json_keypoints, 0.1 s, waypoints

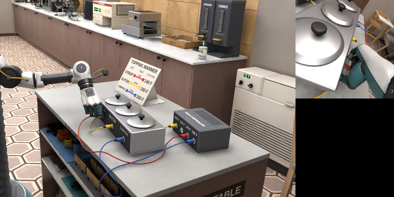R 564 -441 29, 16 1 -99, 5 -100 0, 3, tips 17 34 106, 18 58 107, 6 45 63, -10 43 56, -22 42 51. Base. Camera 271 -1777 600, 34 88 -33, 94 -35 5
{"arm": {"points": [544.9, -441.6, 147.1, 563.6, -429.1, 28.7, 564.9, -452.0, 28.7], "thumb": [17.3, 33.5, 106.1], "index": [18.4, 57.6, 107.2], "middle": [6.4, 45.1, 62.8], "ring": [-10.1, 43.3, 55.8], "little": [-21.9, 41.9, 51.0]}, "base": [0.0, 0.0, 0.000]}

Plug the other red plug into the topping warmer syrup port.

{"arm": {"points": [549.8, -442.1, 147.1, 567.9, -430.9, 28.6, 569.1, -451.4, 28.6], "thumb": [18.3, 36.7, 104.7], "index": [19.4, 51.2, 103.9], "ring": [-10.4, 42.8, 56.2], "little": [-21.5, 41.9, 51.0]}, "base": [-0.1, 0.9, 0.000]}
